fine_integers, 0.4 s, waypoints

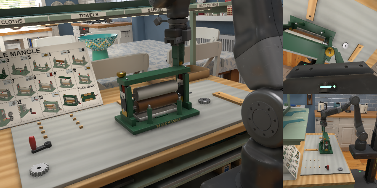R 530 -89 978, 0 0 -100, 42 -91 0, 29. Base. Camera -240 480 1184, 84 -44 -32, -49 -87 -7
52985,-8948,97838,-30652,-6693,-47,2870,0,0,0

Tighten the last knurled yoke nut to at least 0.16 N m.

52960,-8961,97868,-30646,-6700,-29,4470,3,-23,2
